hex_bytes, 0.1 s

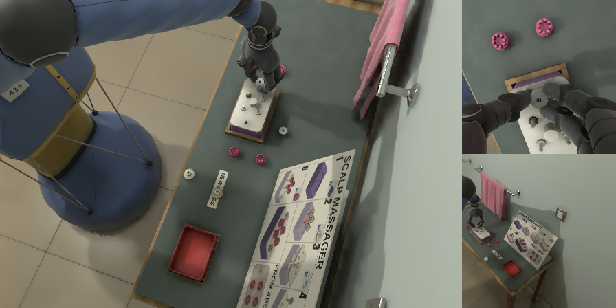R 26 1024 634, 1 100 0, 77 0 -63, 11, tips 0 -22 176, 15 13 178, -15 11 178. Camera 1114, -5 93 37, 100 5 0

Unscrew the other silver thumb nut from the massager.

800800800800800800FFF800800800800800800800800800
